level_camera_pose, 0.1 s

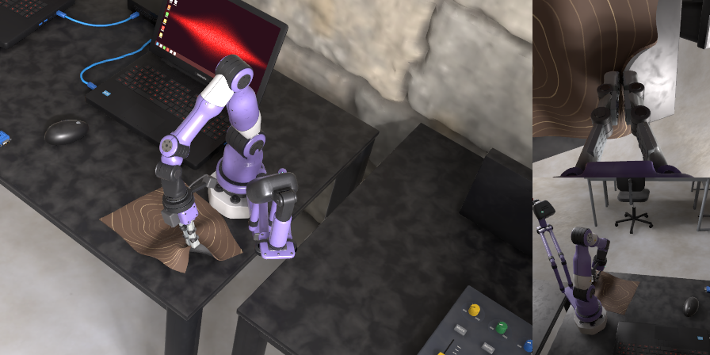R 8 1431 1118, 30 95 -12, 70 -30 -65, 3. Camera 2234, 9 73 68, 99 -12 0
R502858529530595488570470435003

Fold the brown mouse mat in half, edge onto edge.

R500852531528596490570473434001
